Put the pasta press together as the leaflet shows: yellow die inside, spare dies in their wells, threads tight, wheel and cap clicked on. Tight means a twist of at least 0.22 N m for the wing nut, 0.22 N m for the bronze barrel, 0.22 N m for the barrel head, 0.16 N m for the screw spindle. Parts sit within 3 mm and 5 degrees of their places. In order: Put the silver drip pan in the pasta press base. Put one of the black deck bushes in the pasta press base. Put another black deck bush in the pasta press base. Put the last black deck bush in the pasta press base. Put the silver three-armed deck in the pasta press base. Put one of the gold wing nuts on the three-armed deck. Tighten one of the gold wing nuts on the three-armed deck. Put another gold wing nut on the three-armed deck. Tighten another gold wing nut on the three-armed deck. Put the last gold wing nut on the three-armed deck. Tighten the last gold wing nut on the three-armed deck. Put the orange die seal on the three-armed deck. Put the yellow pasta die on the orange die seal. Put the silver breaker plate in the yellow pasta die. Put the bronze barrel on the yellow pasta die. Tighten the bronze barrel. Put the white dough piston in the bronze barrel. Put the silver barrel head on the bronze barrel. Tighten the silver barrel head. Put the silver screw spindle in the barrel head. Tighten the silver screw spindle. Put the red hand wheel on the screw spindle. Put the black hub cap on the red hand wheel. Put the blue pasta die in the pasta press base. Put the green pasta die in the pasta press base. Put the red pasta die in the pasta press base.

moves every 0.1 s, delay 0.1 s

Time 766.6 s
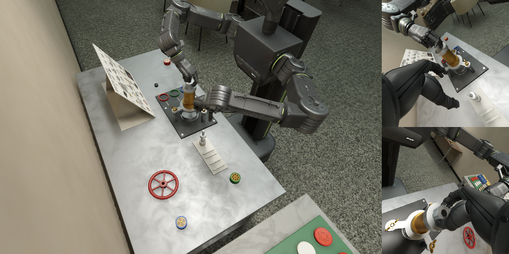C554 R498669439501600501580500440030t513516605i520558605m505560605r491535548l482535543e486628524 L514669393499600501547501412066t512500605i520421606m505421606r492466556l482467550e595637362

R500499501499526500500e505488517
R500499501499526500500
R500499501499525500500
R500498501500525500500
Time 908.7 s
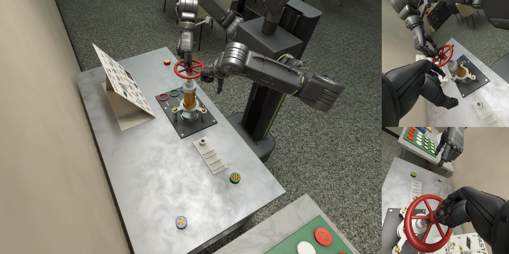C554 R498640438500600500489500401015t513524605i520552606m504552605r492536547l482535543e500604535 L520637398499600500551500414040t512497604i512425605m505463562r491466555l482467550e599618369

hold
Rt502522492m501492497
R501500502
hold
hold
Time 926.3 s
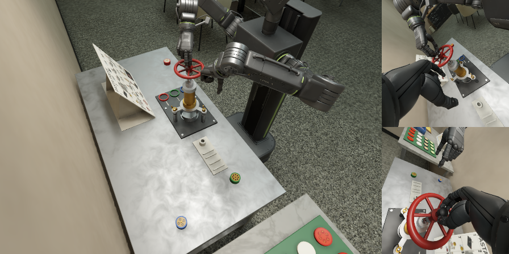C554 R498641439501600498489498401017t512524604i520553605m505554605r491536547l482535542e498606537 L520637398499600500551500414040t512497604i512425605m505463562r491466555l482467550e599618369

R501502501
R501503502
R501503501
R501502501
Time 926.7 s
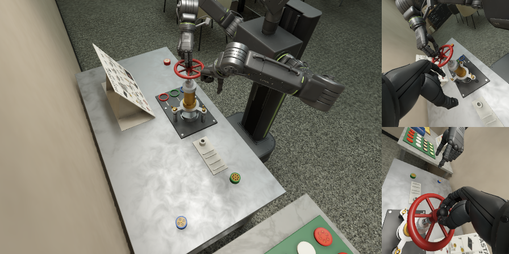C554 R498642439501600497489497401017t512524604i520553605m505554605r491536547l482535542e498607538 L520637398499600500551500414040t512497604i512425605m505463562r491466555l482467550e599618369

R501502501
R501502501
R500502501
R500502501
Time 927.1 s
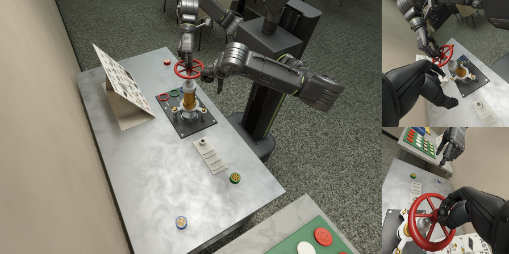C554 R498643439501600496489497401017t512524604i520553605m505554605r491536547l482535542e498607538 L520637398499600500551500414040t512497604i512425605m505463562r491466555l482467550e599618369

R500502501
R500502501
R501502501
R501503501
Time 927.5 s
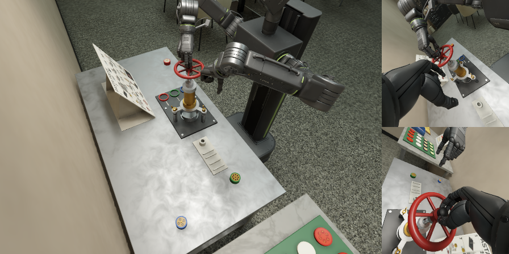C554 R498644439501600496489497401017t512524604i520553605m505554605r491536547l482535542e498607538 L520637398499600500551500414040t512497604i512425605m505463562r491466555l482467550e599618369

hold
R501502501
R501502501t503514496
R501503501
hold
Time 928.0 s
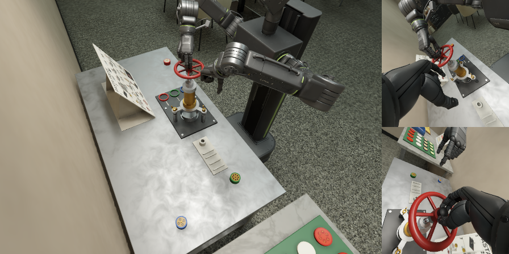C554 R498644439501600496489496401017t512524604i520553605m505554605r491536547l482535542e498608538 L520637398499600500551500414040t512497604i512425605m505463562r491466555l482467550e599618369

R501504501
hold
R501505501
hold
R501506501
hold
R501507501
hold
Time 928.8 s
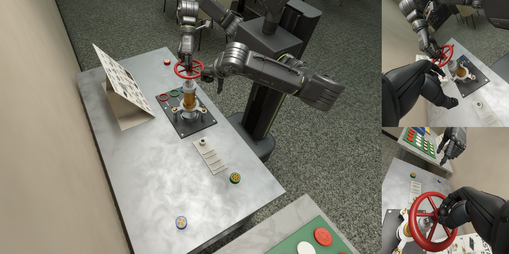C554 R498645439501600496489496401016t512524604i520553605m505553604r491536547l482535542e497608538 L520637398499600500551500414040t512497604i512425605m505463562r491466555l482467550e599618369

hold
R500500501500500500500
hold
hold
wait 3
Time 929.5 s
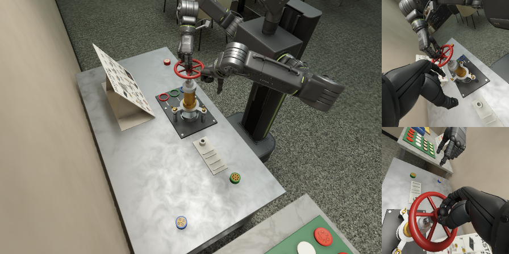C554 R498644439501600496489496401017t513524604i520553605m505553605r491536547l482535542e497608538 L520637398499600500551500414040t512497604i512425605m505463562r491466555l482467550e599618369

R501501501501500500500t501508498i499495498m500496498
Rt500501500i500499500m500499500
Rt500499500i500501500m500501500
Rt500499500i500502500m500502500
Rt500498500i500502500m500502500
